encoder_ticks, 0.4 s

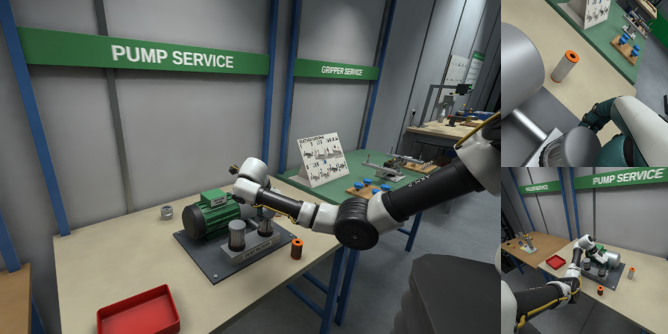R joints 34 13 64 -26 -107 99, 480 -446 130, 1 0 -100, -40 -92 0, 49, tips 13 14 124, 23 78 126, 6 78 125, -10 43 56, -22 42 51. Torso joints 452. Base. Camera 313 298 593, 28 -89 -35, -95 -31 4
2433,2198,2780,1751,828,3178,49,13,14,124,23,78,126,6,78,125,-10,43,56,-22,42,51,452,0,0,2048

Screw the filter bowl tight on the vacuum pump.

2443,2198,2762,1755,820,3201,37,12,13,124,24,79,125,7,80,125,-10,43,56,-21,42,51,452,0,0,2048
